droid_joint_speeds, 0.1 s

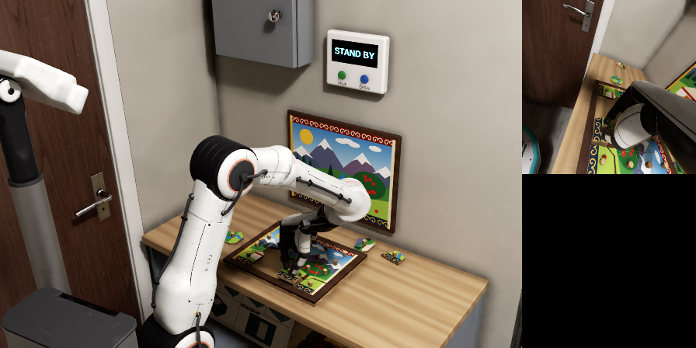R joints 21 18 108 22 80 -124, 536 -15 54, -16 14 -98, 48 88 4, 0, tips 21 51 176, 23 79 178, 9 63 92, -14 59 82, -31 58 74. Torso joints 435. Base. Camera -583 -567 952, 78 44 -45, 47 -88 -5

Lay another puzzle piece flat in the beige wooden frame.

[-0.03, 0.05, -0.02, -0.03, -0.07, 0.01, 1.00, 0.000, 0.000, 0.000, 0.000, 0.000, 0.000, 0.000, 0.000, 0.000, 0.000, 0.000, 0.000, 0.000, 0.000, 0.000, 0.000, 0.000, 0.000, 0.00]
